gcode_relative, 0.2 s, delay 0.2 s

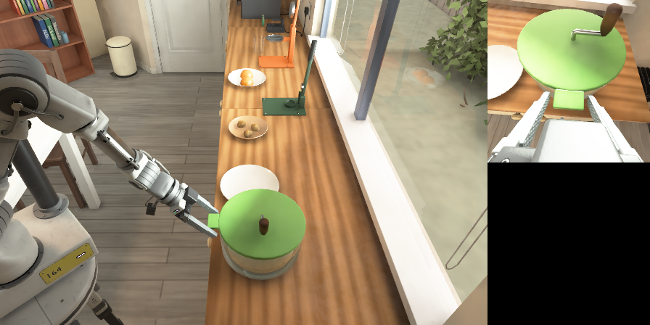R 251 436 1035, 45 45 -77, 71 -71 0, 68. Camera 731 73 1786, -53 53 -66, 71 70 0

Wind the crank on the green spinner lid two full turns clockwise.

G91 G1 X5.2 Y1.8 Z15.5 A-2.1 B0.0 C3.8 S67.7
